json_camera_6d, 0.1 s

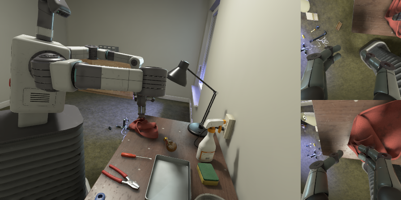R -46 93 1050, 6 85 52, -16 53 -84, 36, tips 0 -28 145, 12 25 147, -12 26 146. L -106 -43 1190, -2 94 33, -17 32 -93, 49, tips 0 34 145, 12 -32 147, -12 -32 147. Camera 1297, 9 -93 -35
{"right": {"position": [-0.046, 0.093, 1.050], "rotation": [0.986, 0.033, -0.162, -0.155, 0.525, -0.837], "gripper": 0.036, "thumb": [0.000, -0.028, 0.145], "index": [0.012, 0.025, 0.147], "middle": [-0.012, 0.026, 0.146]}, "left": {"position": [-0.106, -0.043, 1.190], "rotation": [0.985, 0.079, -0.153, -0.170, 0.321, -0.932], "gripper": 0.049, "thumb": [0.000, 0.034, 0.145], "index": [0.012, -0.032, 0.147], "middle": [-0.012, -0.032, 0.147]}}

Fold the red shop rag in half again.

{"right": {"position": [-0.036, 0.099, 1.012], "rotation": [0.987, 0.043, -0.155, -0.156, 0.502, -0.851], "gripper": 0.036, "thumb": [0.000, -0.028, 0.145], "index": [0.012, 0.026, 0.147], "middle": [-0.012, 0.026, 0.146]}, "left": {"position": [-0.106, -0.043, 1.190], "rotation": [0.985, 0.080, -0.153, -0.170, 0.322, -0.931], "gripper": 0.049, "thumb": [0.000, 0.034, 0.146], "index": [0.012, -0.032, 0.147], "middle": [-0.012, -0.032, 0.147]}}
